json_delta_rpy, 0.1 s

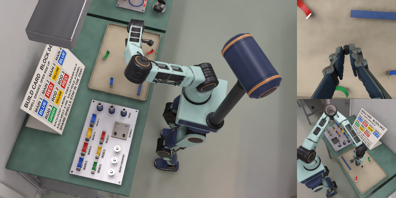R 395 -181 80, 0 0 -100, -33 95 0, 13. Base. Camera 256 789 1641, 0 -43 -90, -97 -21 10

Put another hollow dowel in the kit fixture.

{"arm": {"position": {"x": 0.4, "y": 0.9, "z": 7.0}, "grip": 0.00}}
